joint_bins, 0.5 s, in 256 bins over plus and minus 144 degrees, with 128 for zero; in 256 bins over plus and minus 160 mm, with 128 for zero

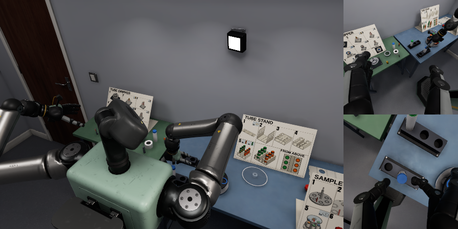R joints 104 8 -115 108 -56 -9 -117, 487 50 139, 25 16 -96, 57 -82 0, 47, tips 0 -33 145, 23 102 129, 0 32 147, -23 102 129. L joints 97 132 -63 121 -66 47 157, 319 500 453, 70 -46 -54, -58 -81 -6, 126, tips 0 76 145, 23 -74 147, 0 -74 147, -23 -74 147. Torso joints 833. Base. Camera -285 -368 1092, 73 38 -57, 44 -90 -4

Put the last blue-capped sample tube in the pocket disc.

126 128 127 127 129 126 127 74 128 132 128 128 128 128 128 123 128 128 128 128 128 128 128 128 128 128 128 255 128 128 128 128 128 128 128 128 128 128 128 128 128 128 128 128
